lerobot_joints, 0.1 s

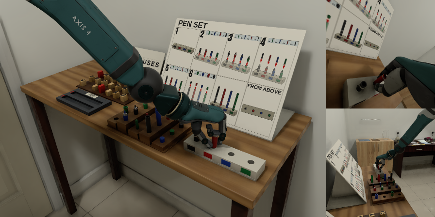R joints 23 47 97 -13 4, 675 -248 844, 20 -4 -98, 88 -44 20, 1, tips 12 36 123, 16 60 125, 6 45 63. Torso joints 605. Camera 322 -692 1257, 39 78 -48, 88 -48 -7
{"j1.pos": 23.5, "j2.pos": 47.2, "j3.pos": 97.5, "j4.pos": -13.2, "j5.pos": 3.9, "grip.pos": 1, "thumb_x.pos": 12.2, "thumb_y.pos": 36.1, "thumb_z.pos": 122.6, "index_x.pos": 16.0, "index_y.pos": 60.1, "index_z.pos": 124.7, "middle_x.pos": 6.5, "middle_y.pos": 44.7, "middle_z.pos": 62.7, "t1.pos": 605.0}

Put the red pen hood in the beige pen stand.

{"j1.pos": 23.4, "j2.pos": 47.3, "j3.pos": 97.5, "j4.pos": -13.3, "j5.pos": 3.9, "grip.pos": 11, "thumb_x.pos": 12.2, "thumb_y.pos": 26.3, "thumb_z.pos": 124.5, "index_x.pos": 16.1, "index_y.pos": 59.4, "index_z.pos": 124.7, "middle_x.pos": 6.5, "middle_y.pos": 44.7, "middle_z.pos": 62.7, "t1.pos": 604.9}
